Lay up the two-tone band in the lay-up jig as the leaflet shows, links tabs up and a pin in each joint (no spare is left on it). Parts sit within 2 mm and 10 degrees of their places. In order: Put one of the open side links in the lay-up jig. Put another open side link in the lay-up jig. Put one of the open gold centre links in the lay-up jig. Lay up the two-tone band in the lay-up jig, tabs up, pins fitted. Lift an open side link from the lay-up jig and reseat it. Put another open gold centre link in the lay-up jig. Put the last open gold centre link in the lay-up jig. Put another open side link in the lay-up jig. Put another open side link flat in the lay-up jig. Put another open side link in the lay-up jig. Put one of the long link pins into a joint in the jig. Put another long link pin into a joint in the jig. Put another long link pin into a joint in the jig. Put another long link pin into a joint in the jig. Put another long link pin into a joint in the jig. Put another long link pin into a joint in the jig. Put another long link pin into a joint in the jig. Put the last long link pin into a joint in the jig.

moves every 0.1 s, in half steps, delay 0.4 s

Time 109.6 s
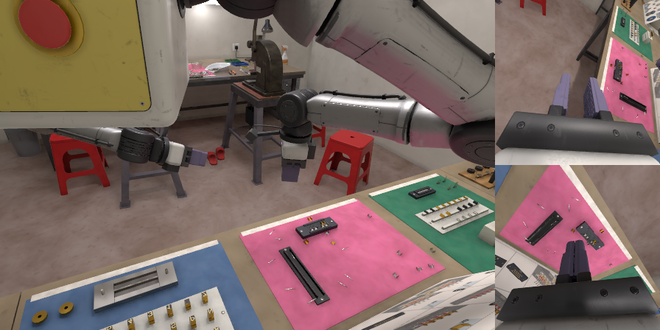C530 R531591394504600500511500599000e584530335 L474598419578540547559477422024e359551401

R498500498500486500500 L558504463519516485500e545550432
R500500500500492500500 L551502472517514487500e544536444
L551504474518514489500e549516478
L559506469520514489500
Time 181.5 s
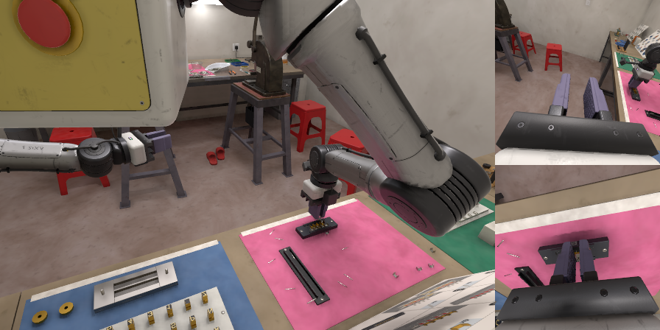C530 R556629403501600496593501538010e565554329 L449585427576498565565500424024e337561370

R500506500
R500506500
R500506500
R500504500
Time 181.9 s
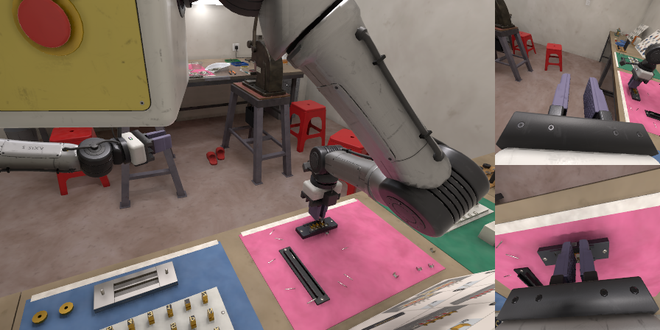C530 R556630403501600496593501537010e565554329 L449585427576498565565500424024e337561370

hold
hold
hold
hold
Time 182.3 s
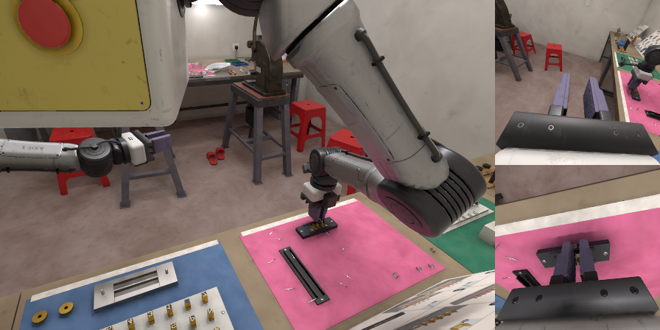C530 R556631403501600496593501537010e564555330 L449585427576498565565500424024e337561370

hold
R502502500
hold
R500502498
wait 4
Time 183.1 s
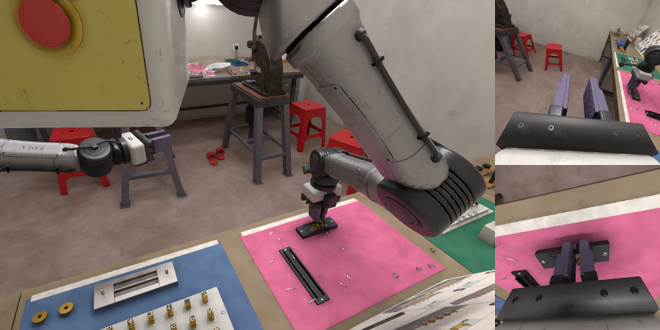C530 R557631403501600496593501537010e564555330 L449585427576498565565500424024e337561370

hold
hold
hold
R502502500
hold
R500500500
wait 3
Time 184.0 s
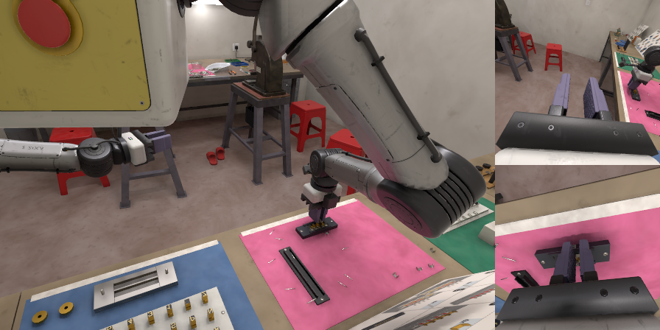C530 R557632403501600496593501537010e564555330 L449585427576498565565500424024e337561370

hold
hold
hold
R500500500500500500508
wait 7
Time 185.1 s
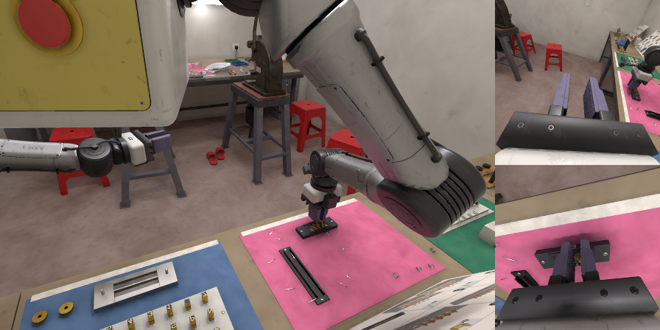C530 R557631403501600496593501537017e564555330 L449585427576498565565500424024e337561370

R498500502
hold
hold
R500500500500500500497
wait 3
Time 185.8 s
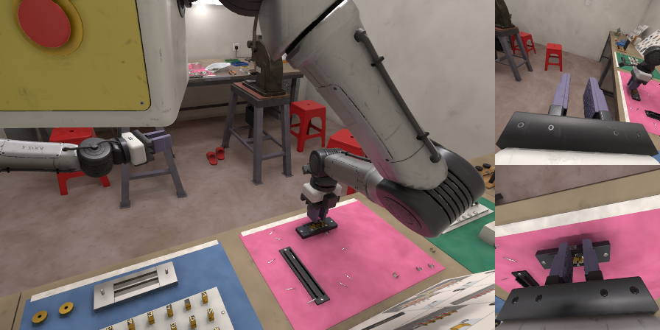C530 R556631403501600496593501537018e564555330 L449585427576498565565500424024e337561370

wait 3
R500500500500500500497
hold
R500500500500500500497
hold
hold
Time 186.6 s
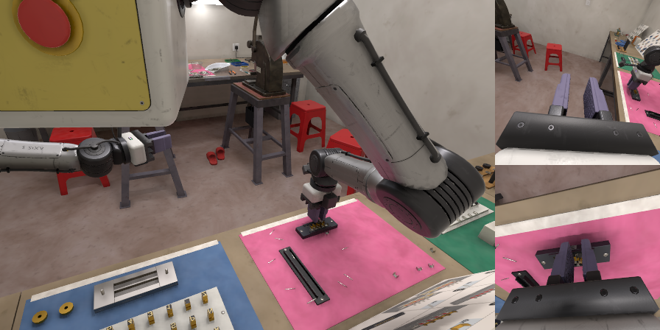C530 R556631403501600496593501537012e564555330 L449585427576498565565500424024e337561370

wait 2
R500498500
R500496502502500500500
R500494502504500502500e496502492
R500494502508500504500
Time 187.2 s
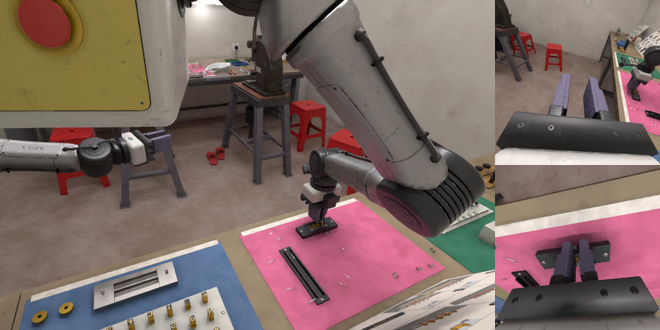C530 R556631403501600496593501537010e564555330 L449585427576498565565500424024e337561370

R500494500514500505500
R500496498518500507500
R500496498523500511500
R500498498525500511500
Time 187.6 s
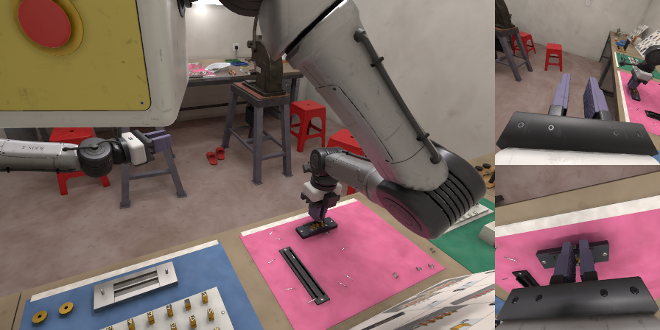C530 R556631403500600498593501537010e564555329 L449585427576498565565500424024e337561370

R502498498522500509500
R502498498518500507500
R502498500510500506500
hold
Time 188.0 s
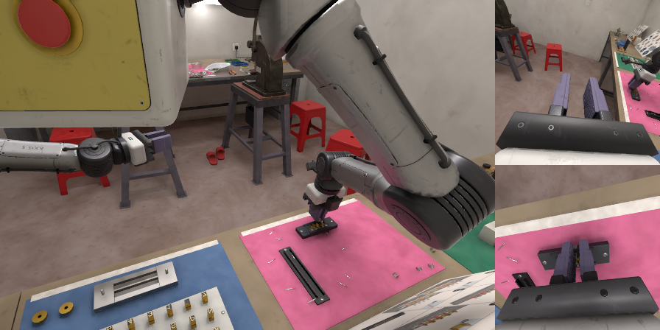C530 R556630403494599513593501538010e563554323 L449585427576498565565500424024e337561370

hold
hold
hold
R500502498
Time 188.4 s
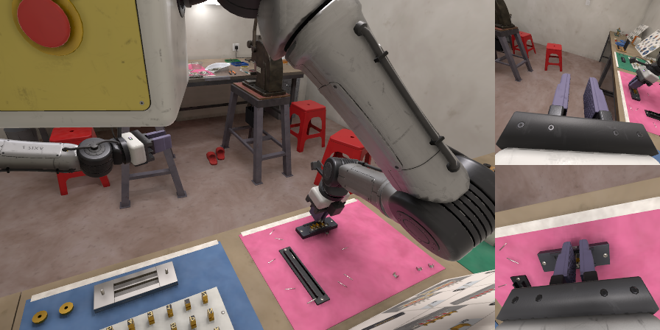C530 R557630402489597523593502538010e562552318 L449585427576498565565500424024e337561370

hold
R500502498
R500502500
R500502500
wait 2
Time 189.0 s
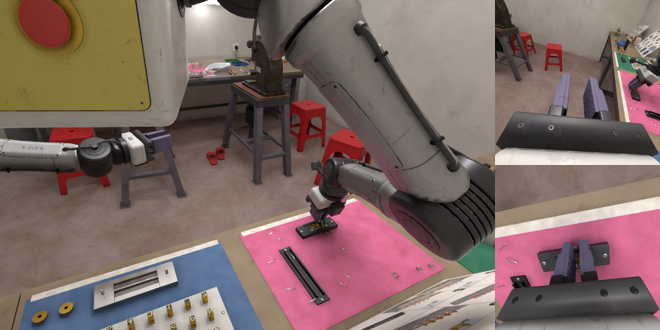C530 R557630402489597523593502538010e563552318 L449585427576498565565500424024e337561370

hold
hold
hold
hold
R500502500
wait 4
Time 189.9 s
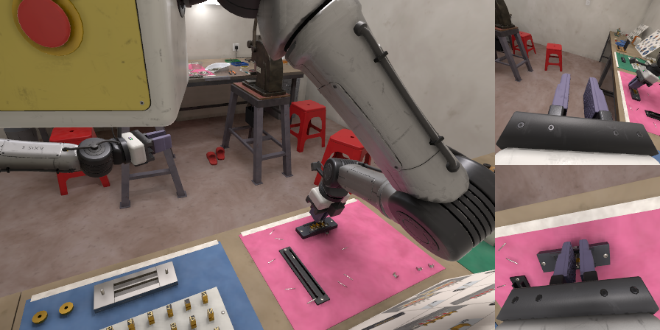C530 R557631402489597523593502538010e562552318 L449585427576498565565500424024e337561370

hold
hold
hold
hold
hold
R500500498500500500507
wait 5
R500496498490500494500
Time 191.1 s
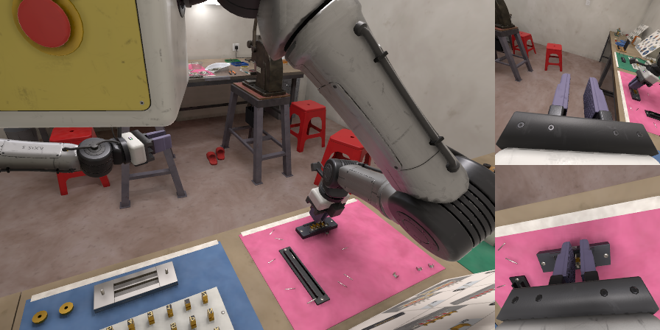C530 R557631402489597523593502538016e562552318 L449585427576498565565500424024e337561370

R502490496477498489500
R506486496473490487500
R510486490473482487500
R517488475477472487500
R524492465484466491500
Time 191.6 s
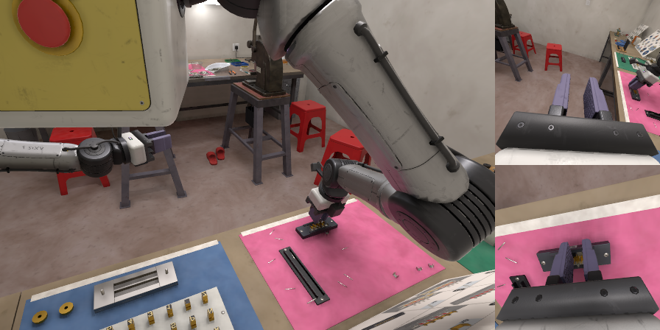C530 R557631401490597520593501538017e563553318 L449585427576498565565500424024e337561370

R530494459490464494500
R532494457496464496500
R532496457500462498500
R532498459500462500500e525456483
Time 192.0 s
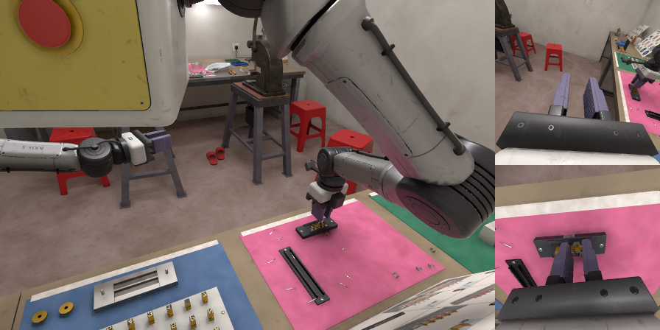C530 R559627400499600501587500549017e568549325 L449585427576498565565500424024e337561370

R532500461500464500500
R530500459500464500500
R532500457500464500500
R534500458500464500500
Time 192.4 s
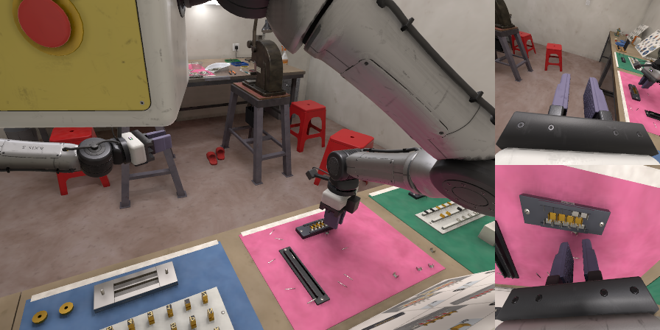C530 R566626391503600497570500571017e576539323 L449585427576498565565500424024e337561370

R534502458500464500500
R532502459500464500500
R532502457498464500500
R532502459500464500500
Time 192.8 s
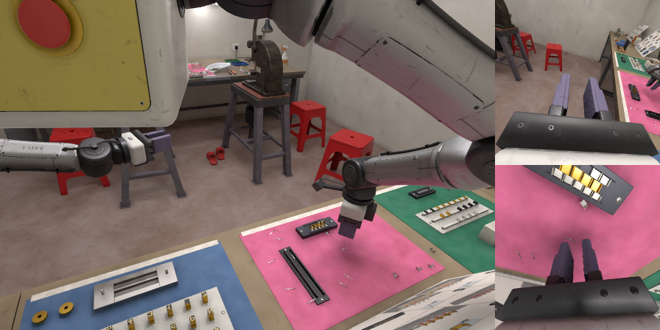C530 R573626383503600498549500587017e581529320 L449585427576498565565500424024e337561370

R532502459500464500500
R532504459500464500500
R532504459500464500500e510472508
R532506459500464500500
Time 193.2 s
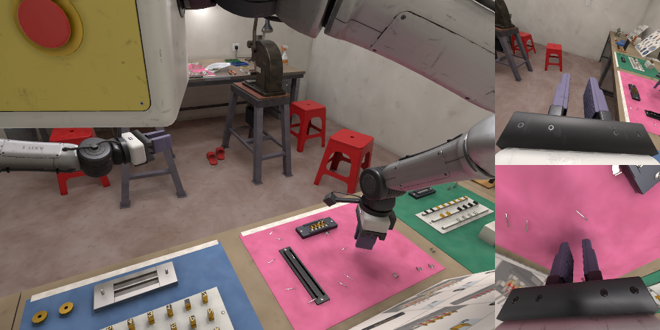C530 R580626375504600499523500597017e585520321 L448585427576498565565500424024e337561370

R528512461500464500500
R523514469500464500500
R513514481500470500500
R506512492500476500500
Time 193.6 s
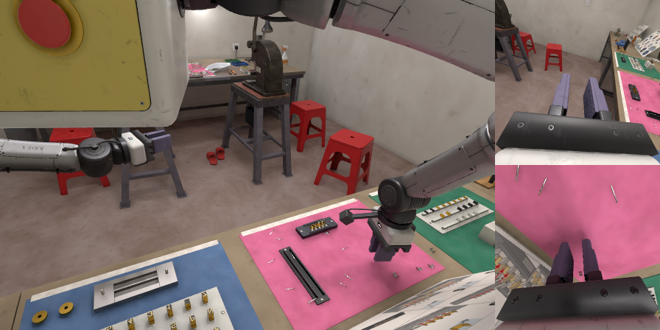C530 R586627367504600500496500600017e588512323 L449585427576498565565500424024e337561370

R500512498500486500500
R500510500
R500508500
R500506500
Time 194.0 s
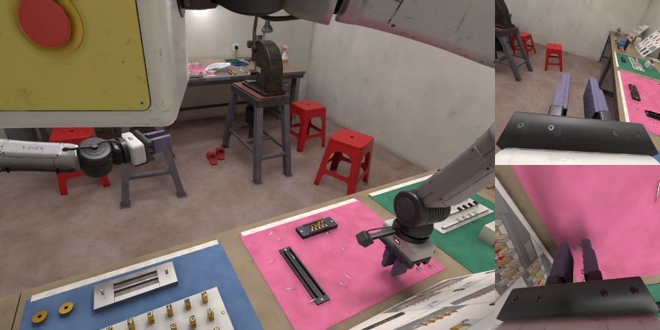C530 R591630360504600501471500596017e590510326 L449585427576498565565500424024e337561370

hold
hold
hold
R502504498
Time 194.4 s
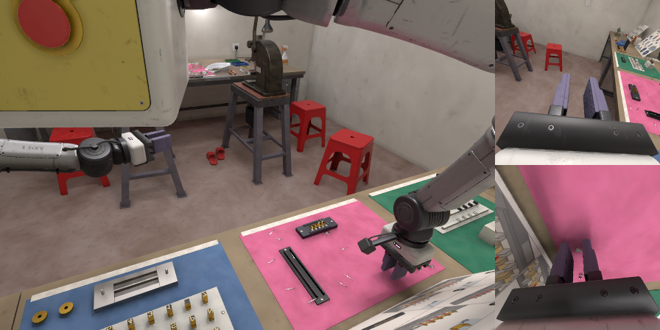C530 R590632360503600501465500594017e590511327 L449585427576498565565500424024e337561370

R502510498
R500512498
R500510500
R500506500
R502504502
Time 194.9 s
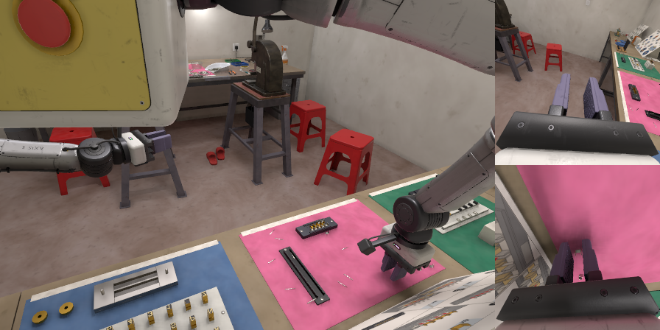C530 R591633360503600501465500594017e589512327 L449585427576498565565500424024e337561370

hold
hold
hold
R498500500500500500497
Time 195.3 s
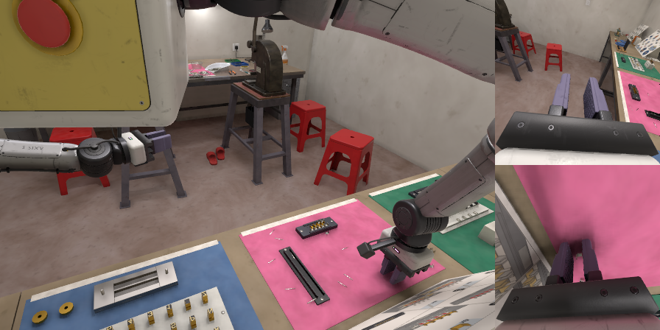C530 R591635360503600501465500594017e589514327 L449585427576498565565500424024e337561370

hold
R500500500
hold
R500500500500500500497
R500500500
R500500500500500500497
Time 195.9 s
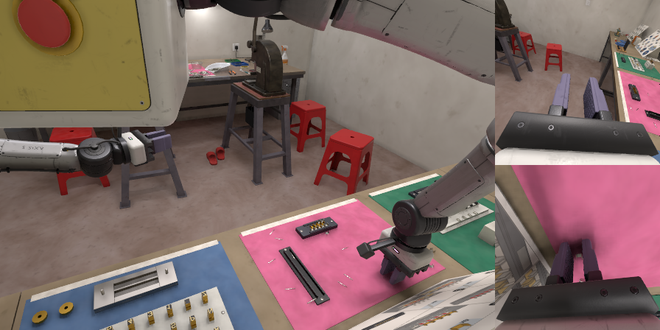C530 R591635360503600501465500594017e588515327 L449585427576498565565500424024e337561370

hold
hold
hold
hold
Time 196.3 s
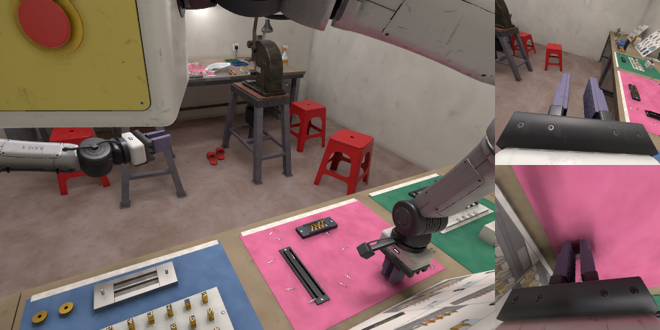C530 R591635360503600501465500594011e588515327 L449585427576498565565500424024e337561370

hold
R500494500
R500486500
R500482500500510500500
R498480504500520500500
R489478513500528500500e497492482
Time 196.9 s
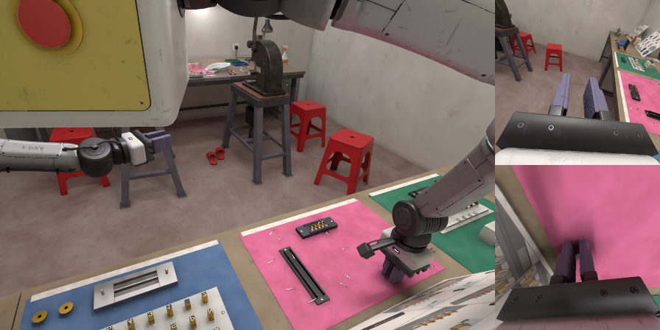C530 R591635360503600501465500594010e588514327 L449585427576498565565500424024e337561370

R479476525498534500500
R469480533500536500500
R466486542500536500500
R464492544500536500500
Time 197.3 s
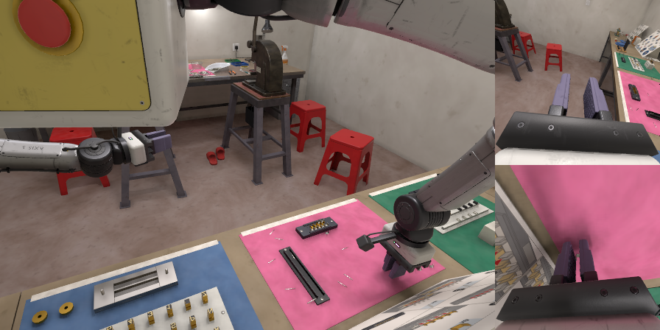C530 R591631360504600501474500597010e589511327 L449585427576498565565500424024e337561370

R462494546500538500500
R462496544500536500500
R462496544500536500500
R464496546500536500500
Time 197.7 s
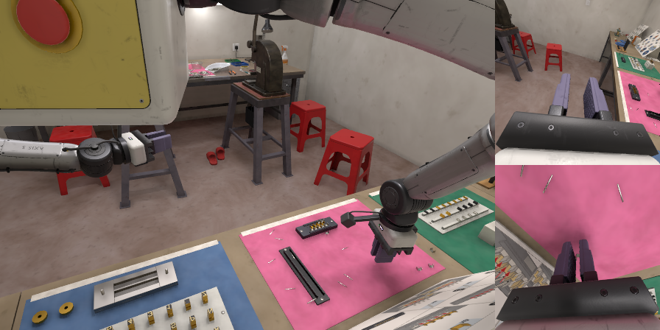C530 R585627367504600500501500600010e588513322 L449585427576498565565500424024e338561370

R464498546500536500500e478550495
R464500546500536500500
R462500546500536500500
R462498546500536500500
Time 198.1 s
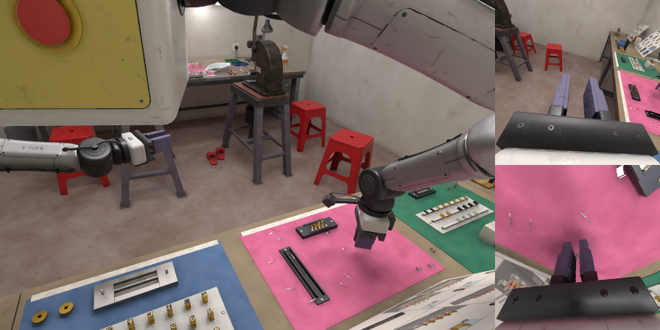C530 R577626376504600498528500596010e584521320 L449585427576498565565500424024e338561370

R462500546500536500500
R462502544500536500500
R464500544502536500500
R464500544502538500500
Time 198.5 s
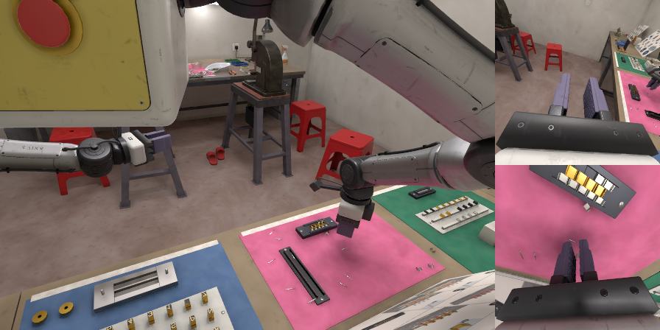C530 R569626385503600497553501585010e580531320 L449585427576498565565500424024e337561370

R464502544500538500500
R466506542500536500500
R472506535500534500500
R483506523500530500500
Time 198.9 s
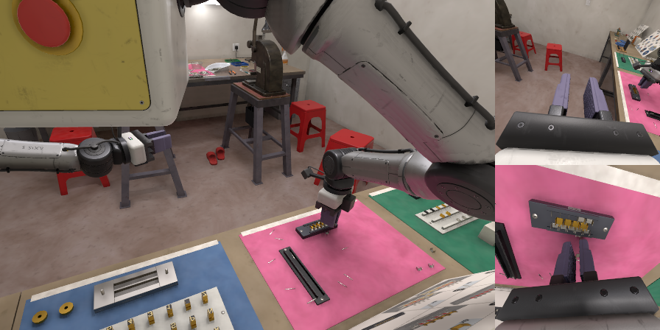C530 R561626394503600497574500567010e574542323 L449585427576498565565500424024e337561370

R491506512500524500500
R496508504500514500500
R500508500
R500508500
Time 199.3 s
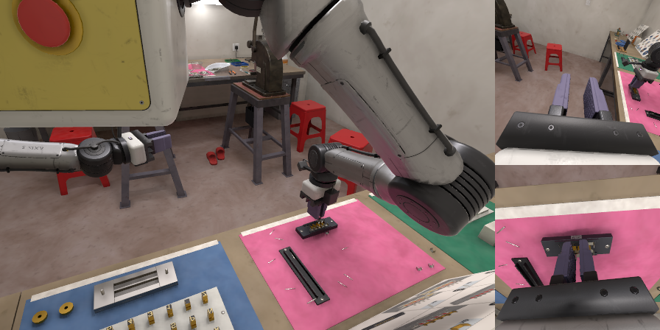C530 R554627401502600496589500546010e567552328 L448585427576498565565500424024e337561370

R500506500
R500502500
hold
hold
